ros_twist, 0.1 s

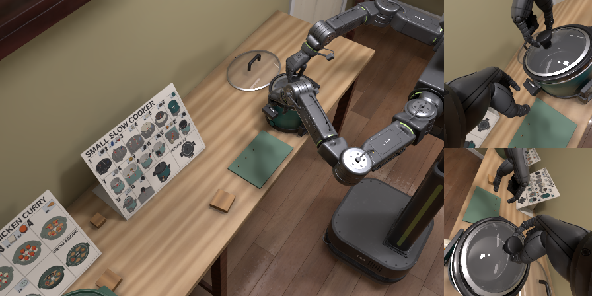R 529 186 211, 0 -1 -100, 49 87 0, 18, tips 5 18 105, 21 58 105, 5 37 58, -9 35 52, -18 34 46. L 503 331 199, 0 -1 -100, -91 42 0, 22, tips 13 -15 105, 13 -63 105, 5 -36 62, -8 -34 55, -18 -33 50. Base. Camera 31 1332 1399, 36 -49 -80, -81 -59 0

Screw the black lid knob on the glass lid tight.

right_twist: {linear: {x: 0.000, y: 0.000, z: 0.000}, angular: {x: 0.00, y: 0.00, z: 0.00}}
right_gripper: {position: 0.005}
right_thumb: {thumb_x: 0.012, thumb_y: 0.002, thumb_z: -0.004}
right_index: {index_x: 0.000, index_y: 0.000, index_z: 0.000}
right_middle: {middle_x: 0.000, middle_y: 0.000, middle_z: 0.000}
right_ring: {ring_x: 0.000, ring_y: 0.000, ring_z: 0.000}
right_little: {little_x: 0.000, little_y: 0.000, little_z: 0.000}
left_twist: {linear: {x: 0.000, y: 0.000, z: 0.000}, angular: {x: 0.00, y: 0.00, z: 0.00}}
left_gripper: {position: 0.022}
left_thumb: {thumb_x: 0.000, thumb_y: 0.000, thumb_z: 0.000}
left_index: {index_x: 0.000, index_y: 0.000, index_z: 0.000}
left_middle: {middle_x: 0.000, middle_y: 0.000, middle_z: 0.000}
left_ring: {ring_x: 0.000, ring_y: 0.000, ring_z: 0.000}
left_little: {little_x: 0.000, little_y: 0.000, little_z: 0.000}
cmd_vel: {linear: {x: 0.000, y: 0.000}, angular: {z: 0.00}}
